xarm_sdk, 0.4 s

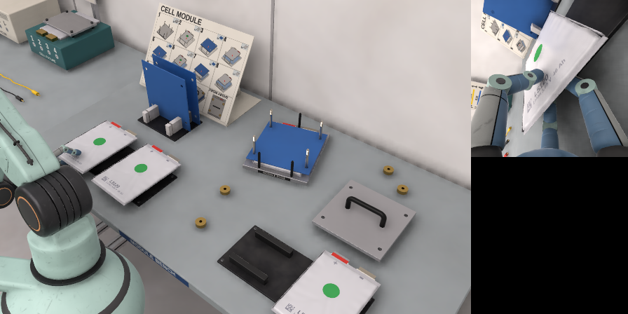R 330 155 32, 84 -50 -21, -18 11 -98, 5, tips 0 -17 145, 6 5 146, -6 5 146. Base. Camera -670 -507 991, 74 13 -66, 16 -99 -2
arm.set_servo_cartesian([330.0, 155.3, 31.7, -102.1, -0.1, -120.9])
arm.set_gripper_position(32)
arm.move_thumb(0.0, -17.2, 145.3)
arm.move_index(5.5, 4.6, 146.3)
arm.move_middle(-5.8, 4.8, 145.8)
base.move(0.0, 0.0, 0.0)

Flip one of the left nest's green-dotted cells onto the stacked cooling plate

arm.set_servo_cartesian([332.2, 154.4, 83.3, -102.9, 0.0, -120.8])
arm.set_gripper_position(122)
arm.move_thumb(0.0, 4.8, 133.6)
arm.move_index(-21.8, -13.2, 121.7)
arm.move_middle(21.6, -12.1, 122.3)
base.move(0.1, 0.0, 0.0)
